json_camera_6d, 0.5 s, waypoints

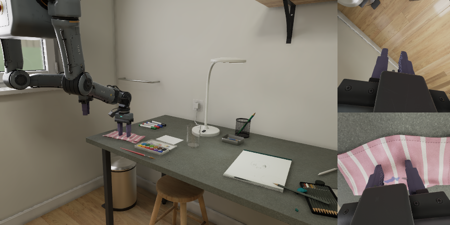R -250 122 1340, -1 97 23, 90 11 -41, 44. L -518 1 1487, -2 97 23, -1 23 -97, 24. Base. Camera 1199, 1 -97 -23
{"right": {"position": [-0.250, 0.122, 1.340], "rotation": [0.426, -0.199, 0.882, 0.905, 0.108, -0.412], "gripper": 0.044}, "left": {"position": [-0.518, 0.001, 1.487], "rotation": [1.000, 0.019, -0.010, -0.014, 0.234, -0.972], "gripper": 0.024}, "base": [0.000, 0.000, 0.000]}

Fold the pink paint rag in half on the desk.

{"right": {"position": [-0.250, 0.125, 1.341], "rotation": [0.425, -0.204, 0.882, 0.905, 0.110, -0.411], "gripper": 0.034}, "left": {"position": [-0.518, 0.001, 1.487], "rotation": [1.000, 0.019, -0.010, -0.014, 0.234, -0.972], "gripper": 0.024}, "base": [0.000, 0.000, 0.000]}
